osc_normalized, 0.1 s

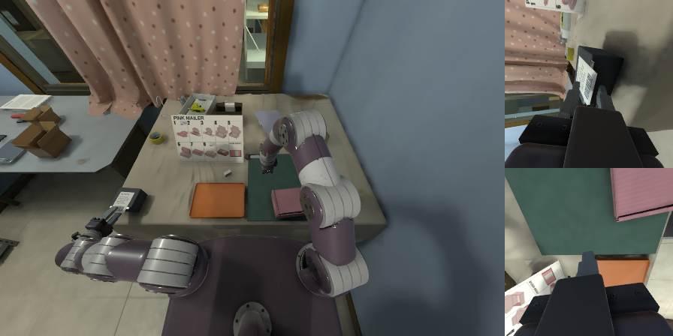R 502 -63 917, 17 1 -99, -98 -7 -17, 0. L 321 680 821, 94 -7 -34, -34 3 -94, 34. Base. Head 0 54. Camera 15 3 1628, 58 0 -81, 0 -100 0

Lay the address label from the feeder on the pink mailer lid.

[0.000, 0.000, 0.000, 0.000, 0.000, 0.000, 1.00, 0.000, 0.000, 0.000, 0.000, 0.000, 0.000, 0.28, 0.000, 0.000, 0.000, 0.000, 0.000]
